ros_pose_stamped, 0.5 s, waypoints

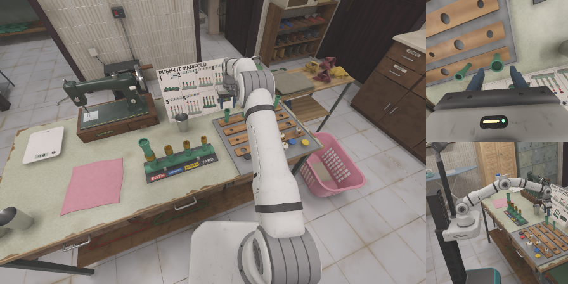R 778 81 140, -1 0 -100, -17 99 0, 58. Camera -1 151 805, 62 1 -78, 1 -100 0
pose: {position: {x: 0.7781, y: 0.0813, z: 0.1401}, orientation: {x: 0.084, y: -0.996, z: 0.000, w: 0.005}}
gripper: {position: 0.0577}

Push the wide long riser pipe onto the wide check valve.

pose: {position: {x: 0.7783, y: 0.0812, z: 0.0984}, orientation: {x: 0.084, y: -0.996, z: 0.001, w: 0.001}}
